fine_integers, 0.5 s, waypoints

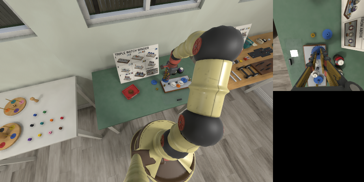R 550 -134 127, 0 1 -100, 99 14 0, 13. Base. Camera 42 184 886, 47 -4 -88, -9 -100 0
55048,-13354,12742,-20516,-23704,-165,1338,0,0,0

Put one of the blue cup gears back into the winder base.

55912,-26643,11589,-20560,-23755,-52,929,0,-5,0
